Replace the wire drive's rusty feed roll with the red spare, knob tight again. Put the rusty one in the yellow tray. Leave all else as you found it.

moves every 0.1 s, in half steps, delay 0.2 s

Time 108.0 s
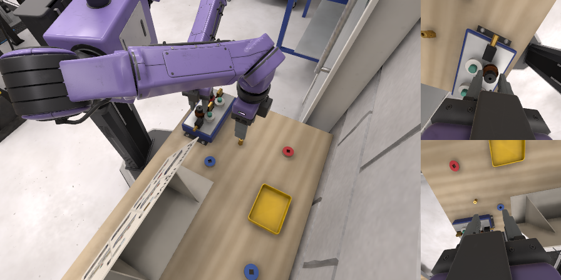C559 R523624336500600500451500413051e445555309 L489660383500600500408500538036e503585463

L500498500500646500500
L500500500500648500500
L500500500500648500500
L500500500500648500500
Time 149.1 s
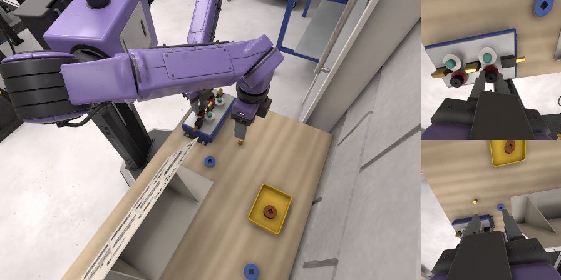C559 R523624336500600500452500412051e445556308 L489660383499600500420499440026e500577461

hold
hold
L502498501501496498510
L502498501501486498500
L500498500500448500500
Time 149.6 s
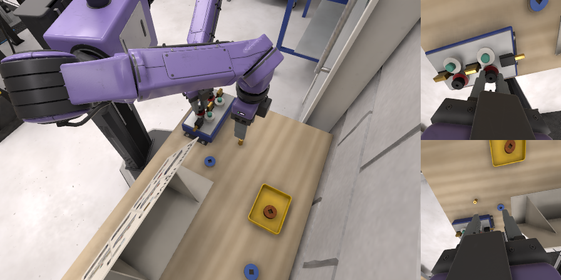C559 R523624336500600500452500412051e445556308 L489660383500600500419500442036e500577461

L499498502500404500500
L499498502500372500500e498498499
L499500502500358500500
L500500500500354500500
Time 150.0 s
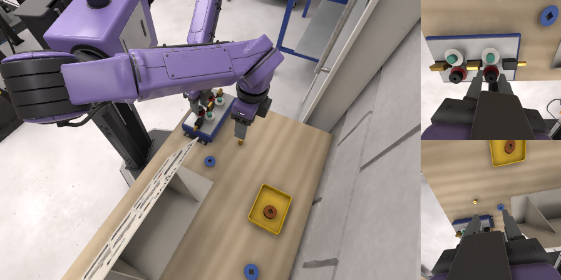C559 R523624336500600500452500412051e445556308 L489660383500600500449500414036e500577461

L500500500500352500500
L500500500500352500500
L500500500500352500500
L500500500500352500500
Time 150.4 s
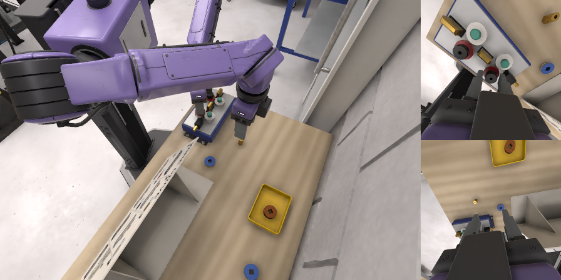C559 R523624336500600500452500412051e445556308 L489660383500600500529500404036e500577461

L500500500500352500500
L500500500501352498500
L500500500501352498500e500500500
L500498500501350498500
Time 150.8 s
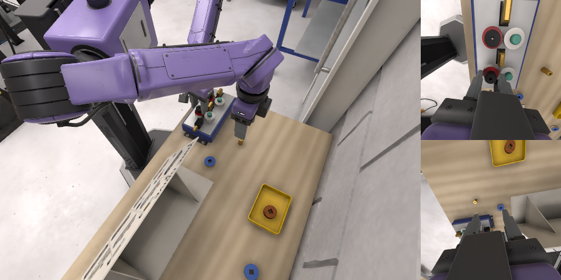C559 R523624336500600500452500412051e445556308 L489660383499600500590501457036e501578461

L498498499500352500500
L498500499500352500500
L500500500500352500500
L500500500501352498500
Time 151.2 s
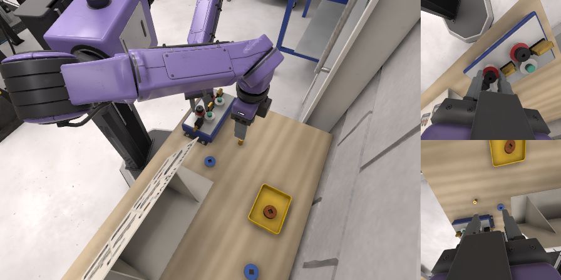C559 R523624336500600500452500412051e445556308 L489660383499600500592500538036e501579462

L499500502501352498500
L499500502501352498500
L499502502500352500500
L500502500500352500500e503506503
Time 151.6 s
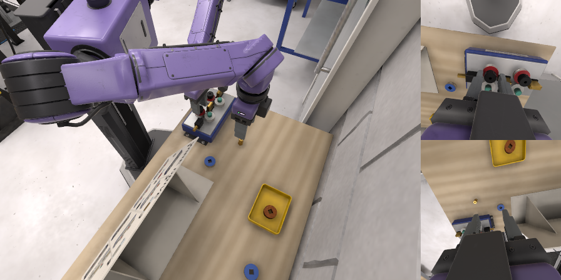C559 R523624336500600500452500412051e445556308 L489660383500600500534500594036e502580462

L500502500500360500500
L500500500500398500500
L498500499500444500464
L500500500500482500500
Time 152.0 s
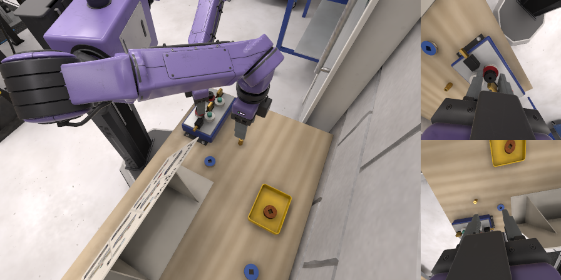C559 R523624336500600500452500412051e445556308 L489660383500600500458500591036e502582462

L499500502500508500500
L499500502500552500500
L499500502500596500500
L499500502500630500500
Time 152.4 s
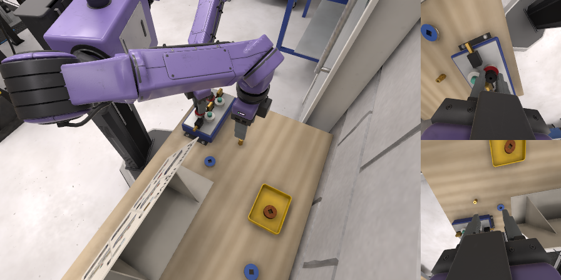C559 R523624336500600500452500412051e445556308 L489660383500600500457500590026e502582463

L499500502500644500500
L499500502500648500500
L499500504500650500500
L499500504500650500500
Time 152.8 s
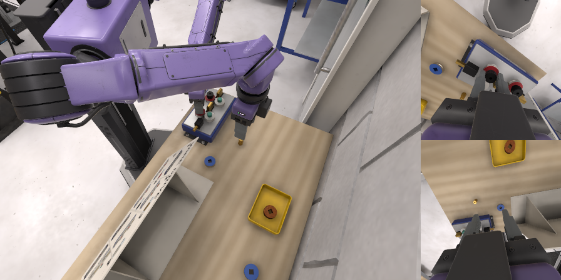C559 R523624336500600500452500412051e445556308 L489660382500600500530500596026e502580462

L499500504500650500500
L499500504500650500500
L499500504500650500500
L499500504500650500500
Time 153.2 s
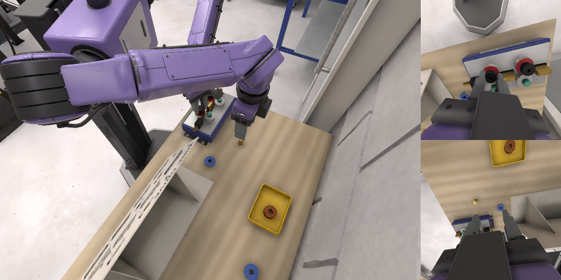C559 R523624336500600500452500412051e445556308 L489660382500600500591500542026e501579462

L501500504500650500500
L501500504500650500500
L501500504500648500500
L501500504500648500500
